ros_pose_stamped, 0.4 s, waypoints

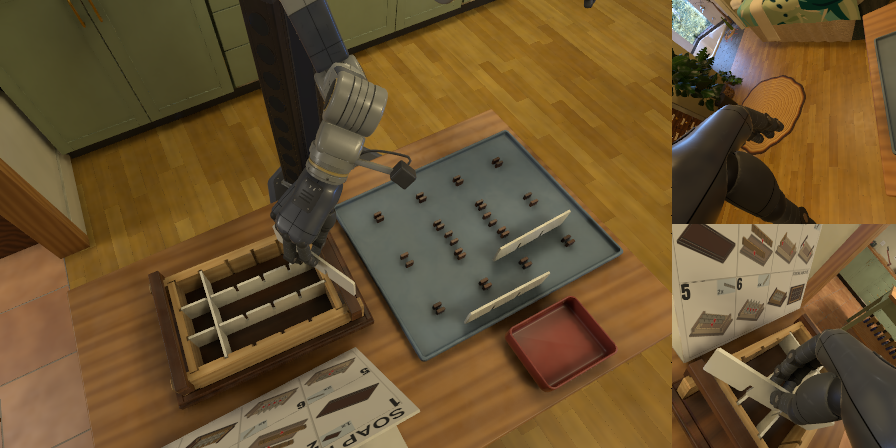R 381 -546 164, 0 -8 -100, -9 -99 8, 0, tips 15 41 124, 24 55 125, 6 55 125, -10 42 56, -22 42 51. L 493 113 266, 0 0 -100, -100 0 0, 96, tips 15 12 123, 21 -106 124, 4 -106 125, -13 -107 122, -28 -104 102. Base. Camera 603 -761 759, -32 40 -86, 83 55 -5
right_pose: {position: {x: 0.3805, y: -0.5456, z: 0.1637}, orientation: {x: 0.998, y: -0.047, z: 0.000, w: 0.041}}
right_gripper: {position: 0.0000}
right_thumb: {thumb_x: 0.0153, thumb_y: 0.0410, thumb_z: 0.1243}
right_index: {index_x: 0.0240, index_y: 0.0546, index_z: 0.1253}
right_middle: {middle_x: 0.0059, middle_y: 0.0547, middle_z: 0.1253}
right_ring: {ring_x: -0.0104, ring_y: 0.0424, ring_z: 0.0561}
right_little: {little_x: -0.0218, little_y: 0.0416, little_z: 0.0508}
left_pose: {position: {x: 0.4929, y: 0.1130, z: 0.2659}, orientation: {x: 0.707, y: -0.707, z: -0.001, w: 0.000}}
left_gripper: {position: 0.0960}
left_thumb: {thumb_x: 0.0150, thumb_y: 0.0120, thumb_z: 0.1231}
left_index: {index_x: 0.0211, index_y: -0.1057, index_z: 0.1242}
left_middle: {middle_x: 0.0040, middle_y: -0.1062, middle_z: 0.1253}
left_ring: {ring_x: -0.0126, ring_y: -0.1069, ring_z: 0.1215}
left_little: {little_x: -0.0282, little_y: -0.1044, little_z: 0.1022}
base: {forward: 0.0000, left: 0.0000, turn_left: 0.000}

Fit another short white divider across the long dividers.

right_pose: {position: {x: 0.3294, y: -0.6095, z: 0.1639}, orientation: {x: 0.981, y: -0.190, z: -0.010, w: 0.041}}
right_thumb: {thumb_x: 0.0182, thumb_y: 0.0610, thumb_z: 0.1163}
right_index: {index_x: 0.0214, index_y: 0.0442, index_z: 0.1214}
right_middle: {middle_x: 0.0053, middle_y: 0.0449, middle_z: 0.1206}
right_ring: {ring_x: -0.0106, ring_y: 0.0426, ring_z: 0.0559}
right_little: {little_x: -0.0214, little_y: 0.0416, little_z: 0.0507}
left_pose: {position: {x: 0.4930, y: 0.1128, z: 0.2659}, orientation: {x: 0.707, y: -0.707, z: -0.001, w: 0.000}}
base: {forward: -0.0003, left: 0.0000, turn_left: 0.000}
